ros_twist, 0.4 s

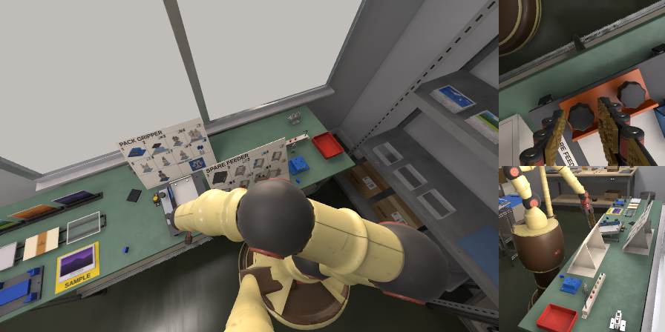R 244 399 93, 20 6 -98, 9 99 8, 38. Base. Camera 37 187 951, 47 -7 -88, -13 -99 0

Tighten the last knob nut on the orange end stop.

twist: {linear: {x: -0.002, y: -0.001, z: 0.001}, angular: {x: -0.39, y: -0.10, z: 1.87}}
gripper: {position: 0.038}
cmd_vel: {linear: {x: 0.000, y: 0.000}, angular: {z: 0.000}}
